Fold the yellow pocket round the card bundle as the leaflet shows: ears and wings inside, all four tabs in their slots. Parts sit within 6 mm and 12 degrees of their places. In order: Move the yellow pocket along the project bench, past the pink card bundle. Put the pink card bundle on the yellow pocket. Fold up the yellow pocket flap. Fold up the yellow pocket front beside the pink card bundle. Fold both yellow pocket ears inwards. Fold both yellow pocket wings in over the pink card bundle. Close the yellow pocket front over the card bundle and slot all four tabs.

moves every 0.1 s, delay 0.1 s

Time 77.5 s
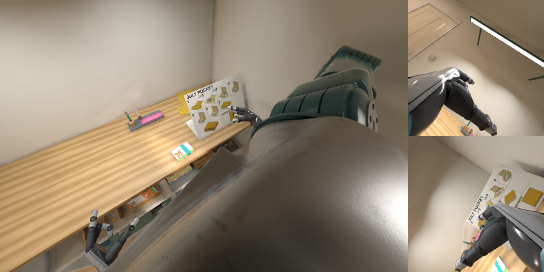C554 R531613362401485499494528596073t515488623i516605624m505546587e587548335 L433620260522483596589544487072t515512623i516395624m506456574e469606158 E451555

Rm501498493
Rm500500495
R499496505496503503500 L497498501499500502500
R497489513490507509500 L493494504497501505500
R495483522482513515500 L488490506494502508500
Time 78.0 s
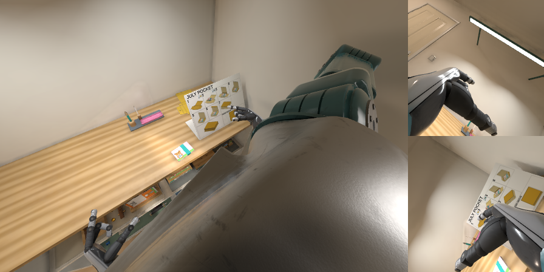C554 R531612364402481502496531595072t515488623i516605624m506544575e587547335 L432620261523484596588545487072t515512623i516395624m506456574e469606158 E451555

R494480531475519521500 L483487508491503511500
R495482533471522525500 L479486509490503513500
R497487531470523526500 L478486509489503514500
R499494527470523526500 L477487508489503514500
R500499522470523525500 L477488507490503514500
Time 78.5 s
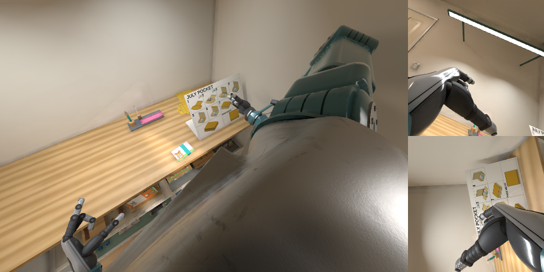C554 R530603382425457551504573568072t515488623i516605624m506544574e582540340 L422614265529507595575560473072t515512623i516395624m506456574e457605154 E451555

R499505516470522525500 L476489507490503514500
R497509511470522526500 L476489506490503514500
R494513504470523526500 L475490505490503514500
R491515498470523525500 L474491504490503514500
R486517491470522525500 L472491503489503513500
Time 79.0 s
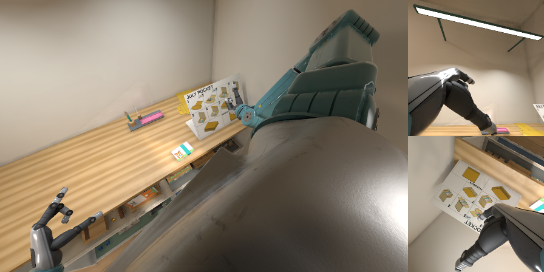C554 R530608389475475593481596521072t515488623i516605624m506544574e579535342 L409609268529532590556571457072t515512623i516395624m506456574e436599151 E451555

R482518486470522526500 L471491503489503514500
R476518480469522526500 L471492502490503514500
R471515475469522525500 L470492501490503514500
R465512471470522525500 L468492500490503513500
R460509468470523526500 L467492499489503514500i500503501
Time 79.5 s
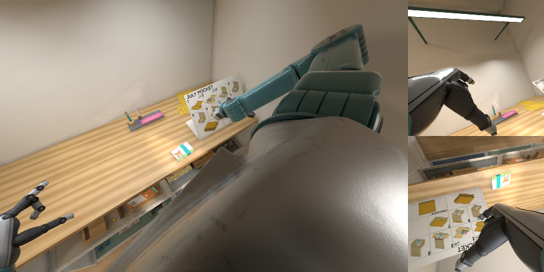C554 R519618379516528595439578487072t515488623i516605624m506544574e581540341 L393606269523556580534572440072t515512623i516395624m506456574e414585151 E451555

R454504465470523526500e498555488 L466492498489503514500t500494501i500511501
R449499464470522526500e488558488 L465492497490503514500t500489502i500516500
R443493464470521526500 L464493496490503513500t500488501i500514496
R439486464470521526500 L463492496489503513500t500489500i500512489
R435479466470522526500 L461491495489503514500t500490494i500511484
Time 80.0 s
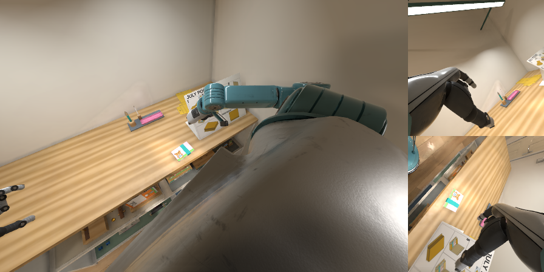C554 R492620359521582553405531490072t515488623i516605624m506544574e577569335 L374603267510574566513565425052t515501625i516412623m506456574e399568154 E451555

R433472469470522526500 L460491494489503514500t500489487i500504492
R432466473470522526500 L460491493490503514500t500488483i500503492
R431460477470522526500 L459490493490503514500t501491495i500503498
R431454483470522526500 L458489493489503514500t500492501i502511494m500500497
R433449488470522527500 L457488493489503514500t500499497i500500499m500501500
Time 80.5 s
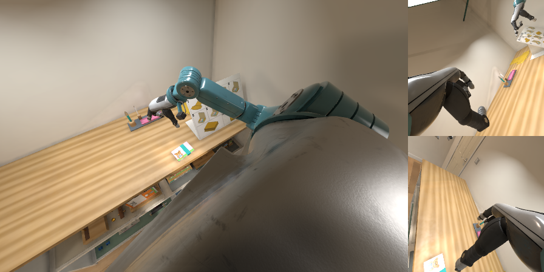C554 R454603341486599497404487526072t515488623i516605624m506544574e550591331 L352598263493586551493550414030t516485612i516422608m506456574e391557160 E451555

R443453494474520523500 L462489493491503512500t500496494i501503498m500500499
R458463498480516518500 L470491494493502509500t500503495i499495501m500500502
R475477500488510511500 L482495496495501506500t500502497
R491490501496504505500 Lm500500501
L499499500
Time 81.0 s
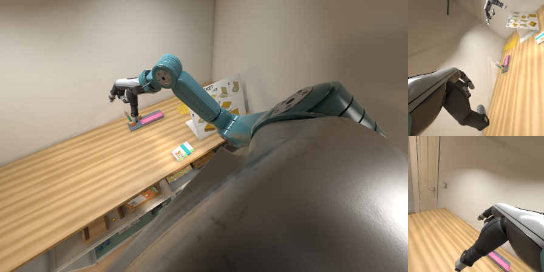C554 R429583338452583471422475558072t515488623i516605624m506544574e526596325 L335594259480590539482536408029t516484608i516423607m506456574e387552169 E451555

R501501500 Li500499500
hold
hold
E503499
E519495
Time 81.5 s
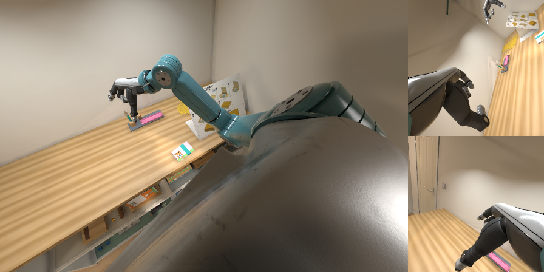C554 R430583338452583472423475558072t515488623i516605624m506544574e526597325 L335594260480590539482536408030t516484607i516422607m506456574e387552169 E451555

E547487
E580478
E610470
E631465
E640463
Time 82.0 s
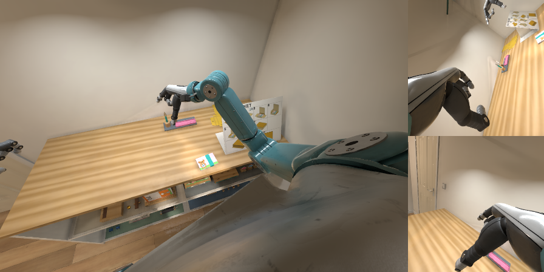C549 R472584355445583491449475582072t515488623i516605624m506544574e557599308 L356595315495590544450536421030t516484607i516422607m506456574e372554212 E472549

E636464
E618468
E589476
E553486
hold
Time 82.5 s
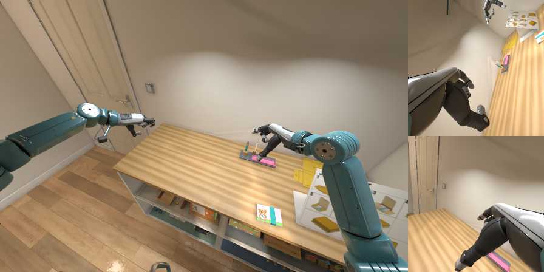C539 R552588344451583526509475596072t515488623i516605624m506544574e592602255 L436599383523590538413536467030t516484607i516422607m506456574e386558291 E509539

hold
hold
hold
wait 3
B502498495
B505494486
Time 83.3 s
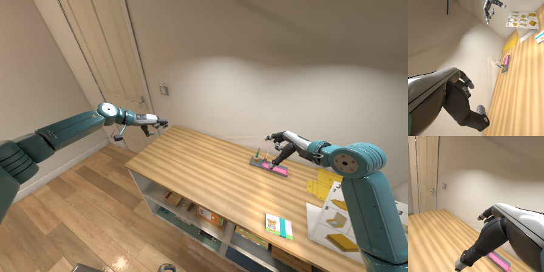C538 R559588341452583529514475596072t515488623i516605624m506544574e593602250 L445599386525590537411536472030t516484607i516422607m506456574e390558297 E512538

B509490475
B513486465
B517482456
B519479448
L501500500 B521476441
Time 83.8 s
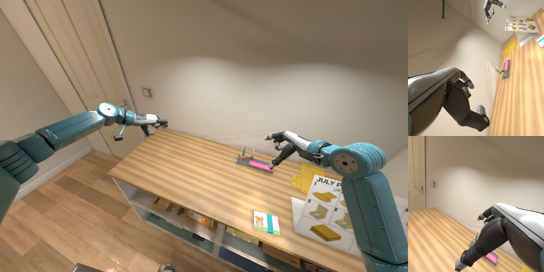C538 R559588341452583529514475596072t515488623i516605624m506544574e593602250 L445599386525590537411536472030t516484607i516422607m506456574e390558297 E512538

R501500500 B523473435
B525470430
B526468426
B527468423
B527468422
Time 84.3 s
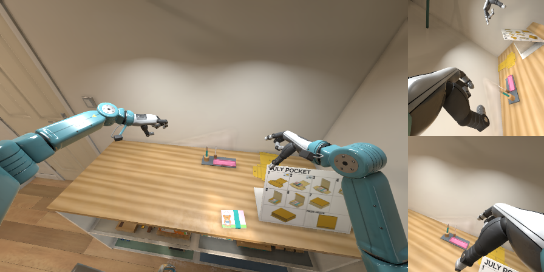C538 R559588341452583529514475596072t515488623i516605624m506544574e593602250 L445599386525590536411536472030t516484607i516422607m506456574e390558297 E512538

B527467422
B527468424
B526469427
B524471431
B522474436
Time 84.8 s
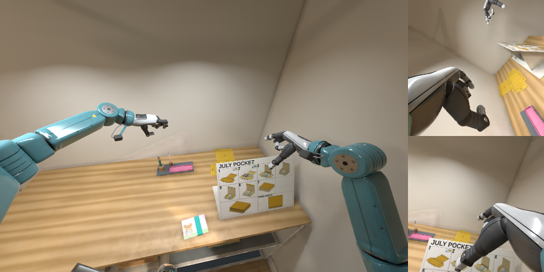C538 R559588341452583529514475596072t515488623i516605624m506544574e593602250 L445599386525590536411536472030t516484607i516422607m506456574e390558297 E512538

B520477442
B518480450
B515483459
B512487468
B509491478
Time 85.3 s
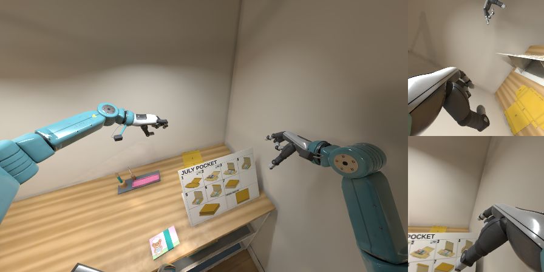C538 R559588341452583529514475596072t515488623i516605624m506544574e593602250 L445599386525590536411536472030t516484607i516422607m506456574e389558297 E512538

B505495488
hold
hold
hold
hold
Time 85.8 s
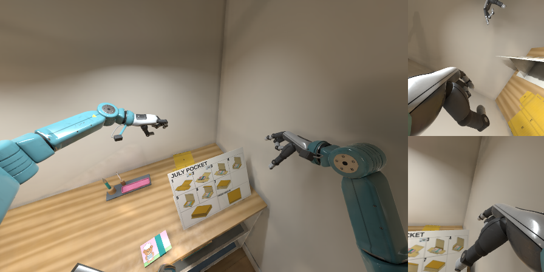C538 R559588341452583529514475596072t515488623i516605624m506544574e593602250 L445599386525590537411536472030t516484607i516422607m506456574e390558297 E512538

hold
hold
hold
hold
R500501500 L500501500
